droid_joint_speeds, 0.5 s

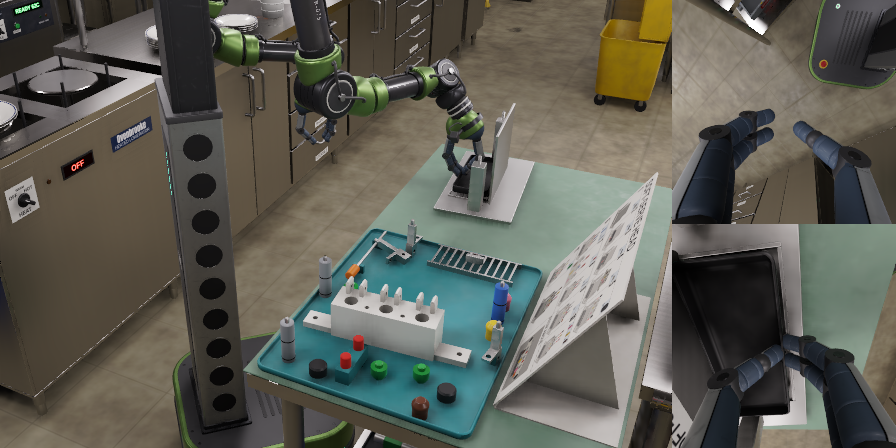R joints -22 5 83 -38 -70 -111, 517 -116 937, 1 -2 -100, -77 64 -2, 0, tips 0 -9 144, 12 6 146, -12 6 146. L joints 2 -27 109 0 -110 0, 250 227 911, 19 1 -98, -98 -4 -19, 20, tips 0 19 145, 12 -18 147, -12 -18 147. Torso joints 841. Base. Camera -266 -1610 1772, 25 82 -51, 96 -29 0

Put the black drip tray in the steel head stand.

[0.00, 0.01, -0.02, 0.00, 0.01, 0.01, 1.00, 0.000, 0.000, 0.000, 0.000, 0.000, 0.000, 0.000, 0.000, 0.000, 0.00, 0.00, 0.00, 0.00, 0.00, 0.00, 0.83, 0.000, 0.000, 0.000, 0.000, 0.000, 0.000, 0.000, 0.000, 0.000, 0.000, 0.000, 0.000, 0.000]
